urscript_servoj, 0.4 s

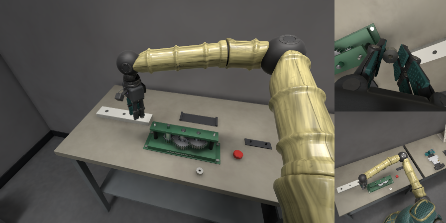R joints 106 32 78 106 101 82 -41, 703 -29 173, 2 0 -100, 92 39 2, 27. Torso joints 638. Base. Head -14 40. Camera 133 -21 646, 74 -19 -65, -25 -97 0
servoj([1.8533, 0.5664, 1.3532, 1.8529, 1.7610, 1.4361, -0.7190])
rq_move(194)
set_torso([0.638])
set_base([0.000, 0.000, 0.0000])
set_head([-0.2526, 0.7026])

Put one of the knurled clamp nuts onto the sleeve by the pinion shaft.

servoj([1.8786, 0.7119, 1.3526, 1.9681, 1.7662, 1.4697, -0.8139])
rq_move(255)
set_torso([0.639])
set_head([-0.2509, 0.7025])
